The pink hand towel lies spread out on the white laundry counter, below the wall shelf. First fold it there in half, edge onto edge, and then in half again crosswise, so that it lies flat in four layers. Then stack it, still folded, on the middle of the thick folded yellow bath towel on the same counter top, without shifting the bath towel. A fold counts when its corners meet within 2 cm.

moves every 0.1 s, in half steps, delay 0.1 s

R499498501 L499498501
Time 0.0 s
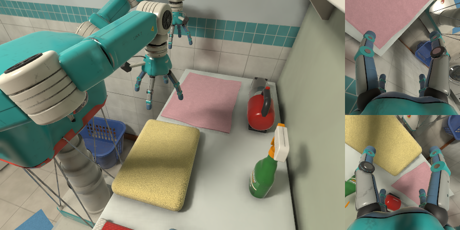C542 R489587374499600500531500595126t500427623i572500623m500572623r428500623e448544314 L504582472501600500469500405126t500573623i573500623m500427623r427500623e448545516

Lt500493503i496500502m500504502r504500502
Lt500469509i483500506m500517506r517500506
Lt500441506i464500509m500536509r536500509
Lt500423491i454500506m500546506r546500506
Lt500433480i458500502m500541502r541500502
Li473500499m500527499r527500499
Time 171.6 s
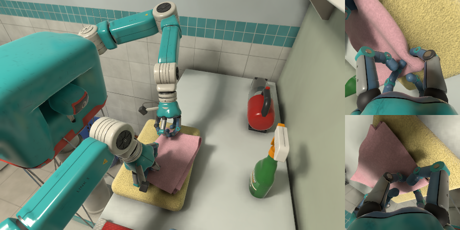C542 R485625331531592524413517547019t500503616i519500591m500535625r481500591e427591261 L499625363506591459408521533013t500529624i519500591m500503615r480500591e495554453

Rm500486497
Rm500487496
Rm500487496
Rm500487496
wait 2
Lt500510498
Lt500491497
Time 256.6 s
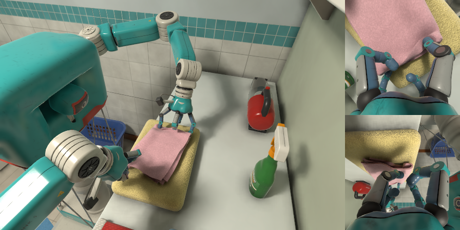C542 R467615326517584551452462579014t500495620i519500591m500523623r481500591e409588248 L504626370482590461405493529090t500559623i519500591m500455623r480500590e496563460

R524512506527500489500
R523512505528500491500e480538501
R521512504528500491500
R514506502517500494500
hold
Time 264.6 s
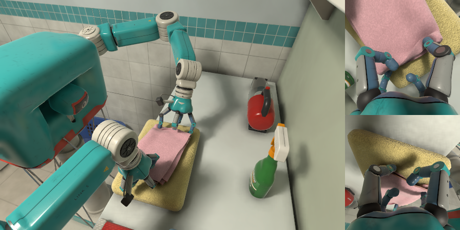C542 R480626325516596521431496572093t500473623i519500591m500579620r481500591e425586258 L504626370482590462405493529090t500559623i519500591m500455623r480500590e496563460

R503500506503492503500
R503500506501490501500
R503498503500490500500 L499498499
R502498504499492499500
R502498504497494497500
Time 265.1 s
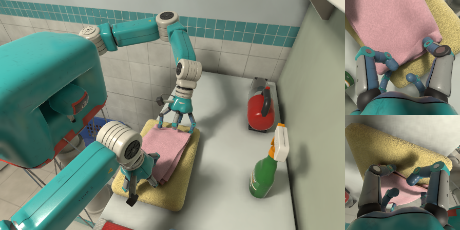C542 R480627325513596523426494567093t500473623i519500591m500579620r481500591e426587259 L504626370481590462405493529090t500559623i519500591m500455623r480500590e496563460

R502496504497494497500
R502496504497494497500
hold
R500498503499496499500
hold
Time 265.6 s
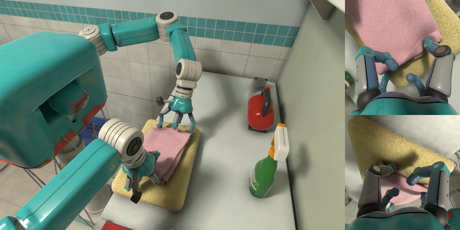C542 R481626326513597522423496563093t500473623i519500591m500579620r481500591e427586260 L504625370481590462405493529090t500559623i519500591m500455623r480500590e496563460

R500500500501498501500
R500502500503500503500
hold
hold
hold
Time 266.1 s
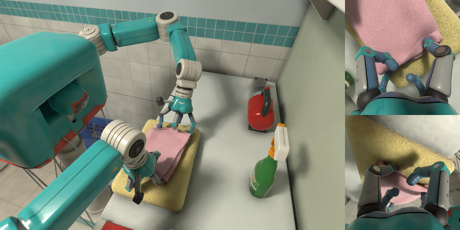C542 R481627327511596524422494562093t500473623i519500591m500579620r481500591e427587260 L504625370481590462405493529090t500559623i519500591m500455623r480500590e496563460

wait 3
R499498499498502496500
R499496499497502494500
R497496500496502496500
R499496501496500496500
hold
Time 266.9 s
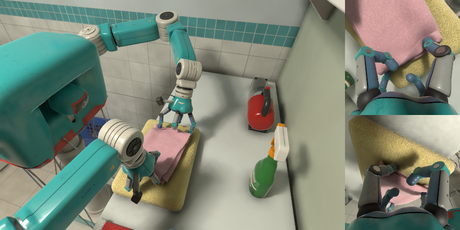C542 R481626326514597522422497563093t500473623i519500591m500580620r481500591e427586260 L504625370481590462405493529090t500559623i519500591m500455623r480500590e496563460

R500498503499496499500
hold
R500500503500496500500
R499502501501498501500
R500502500503500503500
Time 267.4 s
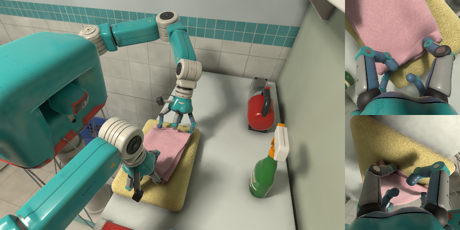C542 R482626327514597521421498561093t500473623i519500591m500580620r481500591e428586260 L504625370481590462405493529090t500559623i519500591m500455623r480500590e496563460

R500502500504500504500
R499504501
R499502501501500501500
R499504501500500503500
R499504501500500503500
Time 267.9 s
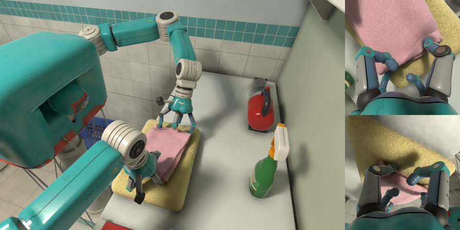C542 R482627327511596525420494560093t500473623i519500591m500580620r481500591e428587261 L504625370482590462405493529090t500559623i519500591m500455623r480500590e496563460

hold
Rt500499501
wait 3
R497506503500500500500t500498501
hold
hold
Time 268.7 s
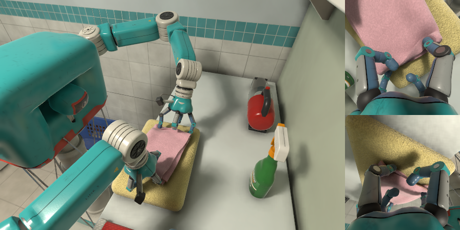C542 R482627327511596524421494560093t500474623i519500591m500580620r481500591e428587261 L504625370482590462405493529090t500559623i519500591m500455623r480500590e496563460

R499506501
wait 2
Rt500484501
Rt500483500
Rt500483500
Rt500481499
Rt500483500
Rt500487501
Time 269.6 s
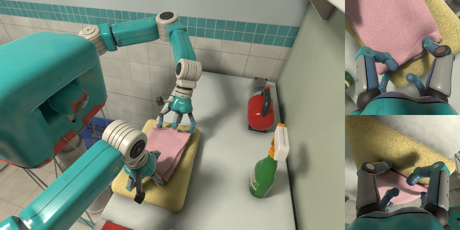C542 R482627327511596525420494560105t500461622i519500591m500579620r481500591e428587261 L504625370482590462405493529090t500559623i519500591m500455623r480500590e496563460

Rt500498503
Rt500501503
hold
hold
hold
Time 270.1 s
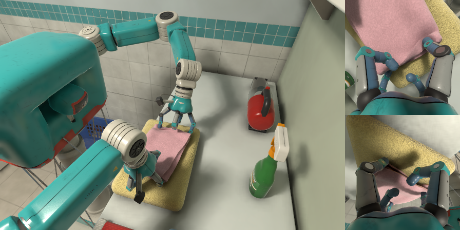C542 R482627327512596524420494560112t500455625i519500591m500580620r481500591e428587261 L504625370482590462405493529090t500559623i519500591m500455623r480500590e496563460

R499508501500498500500
R499508501497498497500
R499504501497498497500
R499502501497498497500
R499500501497498497500
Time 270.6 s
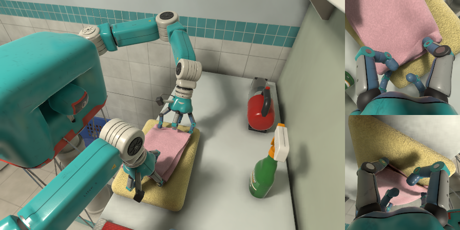C542 R482627327514596522420497560112t500455625i519500591m500580620r481500591e428587261 L504625370482590462405493529090t500559623i519500591m500455623r480500590e496563460

R499498501497496497500t500499501
R500498503497494497500
R500500503497494497500
R500500503499496499500
R500500503499496499500
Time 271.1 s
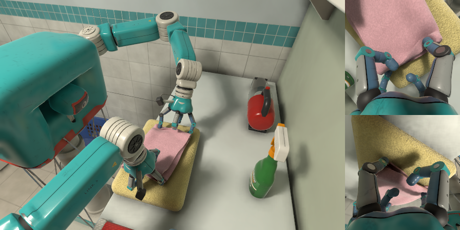C542 R482627328514597521418500557113t500454626i519500591m500580620r481500591e428586261 L504625370481590462405493529090t500559623i519500591m500455623r480500590e496563460

hold
hold
hold
R499498501498498496500
R499496501496498493500
R499494501496500493500
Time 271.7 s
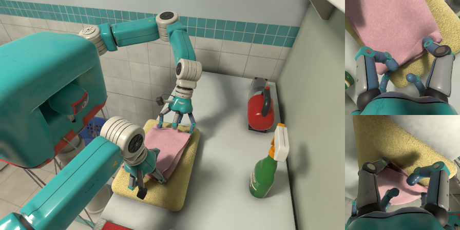C542 R482626328515597522417500555113t500454626i519500591m500580620r481500591e428586261 L504625370481590462405493529090t500559623i519500591m500455623r480500590e496563460

R499494501496500493500
hold
R499498501497498497500
hold
hold
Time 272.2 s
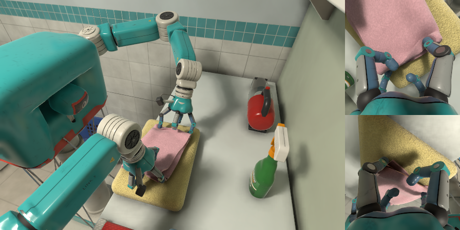C542 R482625328518596519416505554113t500454626i519500591m500580620r481500591e428585261 L504625370481590462405493529090t500559623i519500591m500455623r480500590e496563460

hold
Rt500511498
Rt500514498
Rt500512498
Rt500506498
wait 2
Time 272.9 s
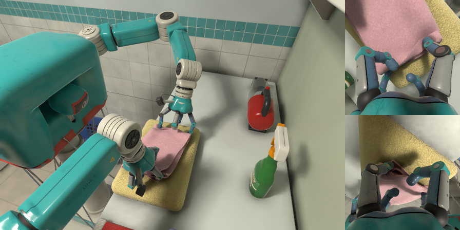C542 R482625328518596519416505554099t500468623i519500591m500580620r481500591e429585261 L504625370481590462405493529090t500559623i519500591m500455623r480500590e496563460

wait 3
R499502499500500500500
R499504499502502504500
R499504499503502506500
R500504500503500506500
R500504500503500503500
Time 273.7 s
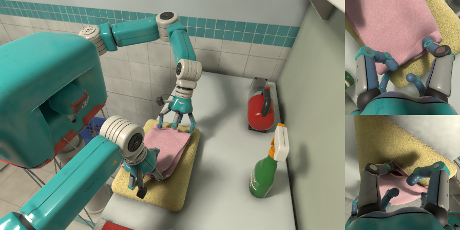C542 R482626328515597521416501555099t500468623i519500591m500580620r481500591e428586261 L504625370481590462405493529090t500559623i519500591m500455623r480500590e496563460

R499504501501500501500
R497502500501500501500
hold
R500502500499500501500
hold
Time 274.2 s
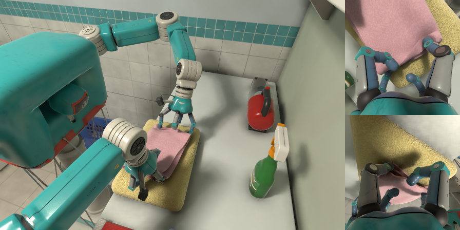C542 R482627328512596523416497555099t500468623i519500591m500580620r481500591e428587261 L504625370481590462405493529090t500559623i519500591m500455623r480500590e496563460

hold
hold
hold
Rt500490501
hold
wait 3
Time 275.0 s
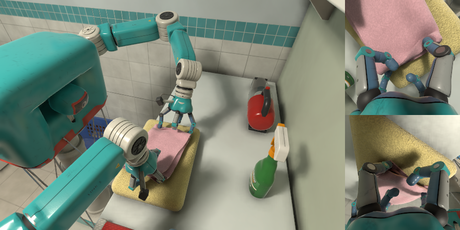C542 R482627328512597523416497555105t500462623i519500591m500580620r481500591e429587262 L504625370482590462405493529090t500559623i519500591m500455623r480500590e496563460

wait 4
R499500499501500501500
R499500499503500503500
Rt500497500
R500500500503502503500
hold
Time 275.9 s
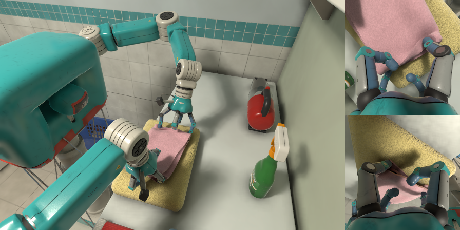C542 R482627328510596524416495554105t500462623i519500591m500580620r481500591e429587262 L504625370482590462405493529090t500559623i519500591m500455623r480500590e496563460

R500500500502500504500
hold
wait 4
Rt500489501
hold
hold
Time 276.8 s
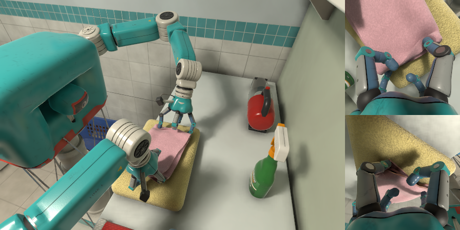C542 R482626328508596526417493555107t500459623i519500591m500579620r481500591e429587262 L504625370482590462405493529090t500559623i519500591m500455623r480500590e496563460

hold
hold
R500502497
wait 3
Rt500486500
hold
Rt500487500
Rt500490500
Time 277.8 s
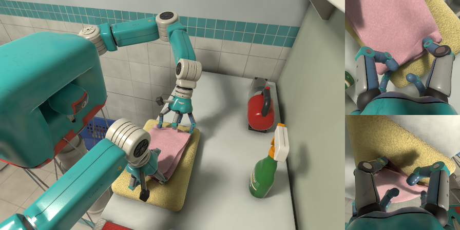C542 R482626328508596526416493554113t500453623i519500591m500579620r481500591e429587262 L504625370482590462405493529090t500559623i519500591m500455623r480500590e496563460

hold
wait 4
R500504497499500501500
R500504497497498500500
R500504497499498499500
R500504497499500499500
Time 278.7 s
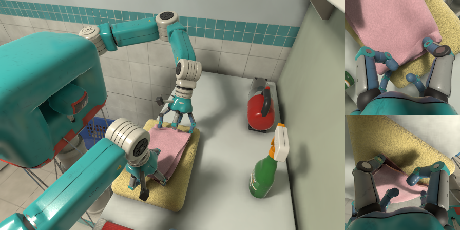C542 R482626328509596525416494554119t500446624i519500591m500579620r481500591e429587262 L504625370482590462405493529090t500559623i519500591m500455623r480500590e496563460

hold
hold
Ri495500502
hold
Ri495500502
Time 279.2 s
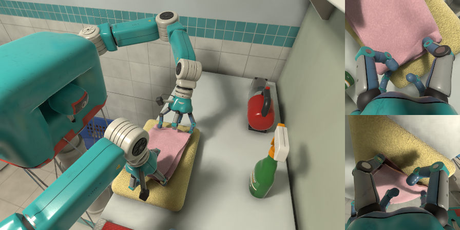C542 R482626328510596524416495554120t500445624i517500592m500579620r481500591e429587262 L504625370482590462405493529090t500559623i519500591m500455623r480500590e496563460

Ri494500502
Ri494500501
Ri494500501
Ri494500501
Ri494500501
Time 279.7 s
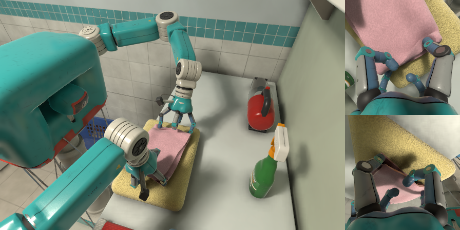C542 R482626328510596524416495554120t500445624i510500594m500579620r481500591e429587262 L504625370482590462405493529090t500559623i519500591m500455623r480500590e496563460

Ri494500501
Ri494500500
Ri494500500
Ri494500500
Ri494500500
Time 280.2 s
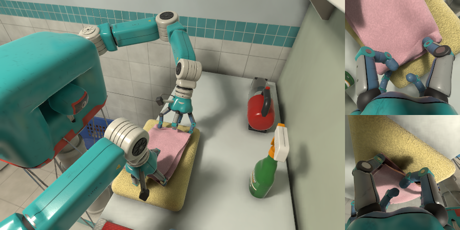C542 R482626328510596524416495554120t500445624i501500596m500579620r481500591e429587262 L504625370482590462405493529090t500559623i519500591m500455623r480500590e496563460

R500502497502500504500i494500500
R500500497503500508500i494500499
R501498496505496510500i494500499
R500498494505494510500i494500497
R498500493503492506500i494500496
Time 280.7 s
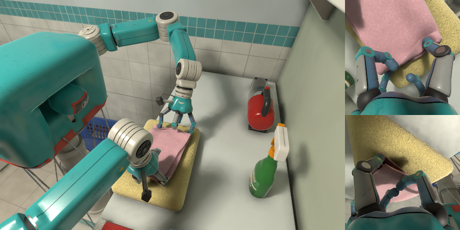C542 R482626328505596527415490551120t500445624i493500596m500579620r481500591e429587262 L504625370482590462405493529090t500559623i519500591m500455623r480500590e496563460

R498502493500490503500i494500494
R497504494499492499500i494500494
R497506497497494497500i494500493
R497506497497496494500i494500493
R499506499496498493500
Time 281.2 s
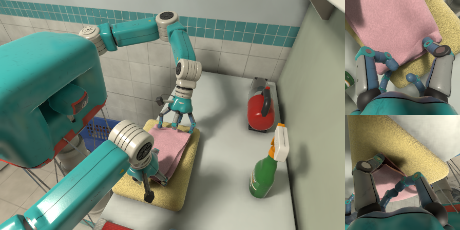C542 R482626327504596527411491546120t500445624i490500595m500579620r479500591e429587262 L504625370482590462405493529090t500559623i519500591m500455623r480500590e496563460

R499506499496500493500i494500492
R499506499497500494500
Ri494500492
R499504499
hold
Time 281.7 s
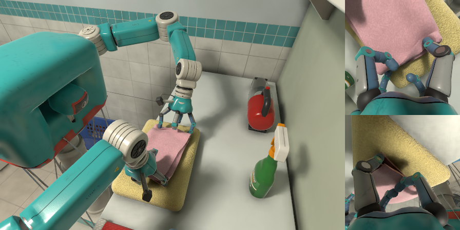C542 R481627327510597524411498545121t500444624i490500595m500579620r478500591e428587261 L504625370482590462405493529090t500559623i519500591m500455623r480500590e496563460

Ri494500492
hold
hold
Rt500491499i500500504
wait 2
Rt500493499i500500504
hold
Ri501500504
Ri501500504
Ri501500504
Ri502500504
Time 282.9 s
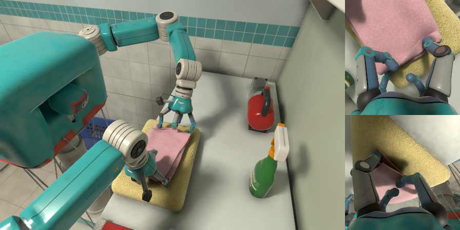C542 R481627327510597524411498545126t500438623i491500605m500579620r481500591e428587261 L504625370482590462405493529090t500559623i519500591m500455623r480500590e496563460

Ri502500504
Ri502500504
Ri502500504
Ri502500503
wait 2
R501500499500502503500
R501498499502502507500
R501496499505500510500
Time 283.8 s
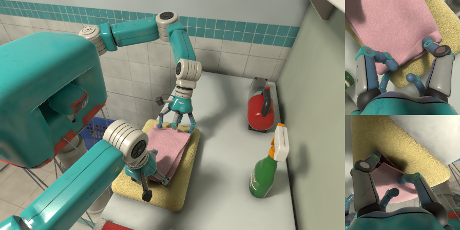C542 R482627327509597524411497545126t500437623i494500611m500579620r481500591e428587261 L504625370482590462405493529090t500559623i519500591m500455623r480500590e496563460

R501494499505500510500
R501494499505500510500
R500492500503500508500
R499490499503500506500
R501490499502500504500t500498500
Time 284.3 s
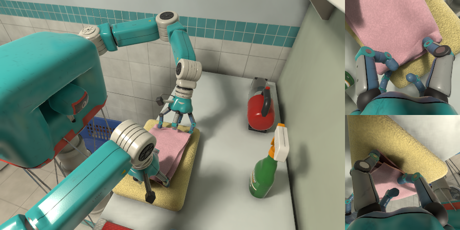C542 R482625327502596528411489545126t500435623i494500612m500579621r481500591e429587262 L504625370481590462405493529090t500559623i519500591m500455623r480500590e496563460

R500490500
R499492501501500501500
R497494500
hold
hold
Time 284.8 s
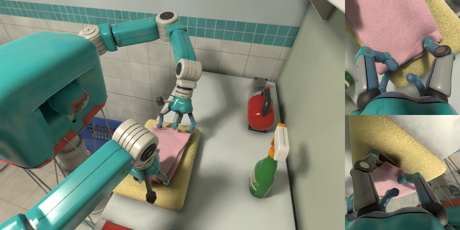C542 R482624326500596529412486545126t500434623i494500612m500579621r481500591e430586262 L504625370481590462405493529090t500559623i519500591m500455623r480500590e496563460

hold
R501494496
R504490493
R504490490
R502490489
R502488486
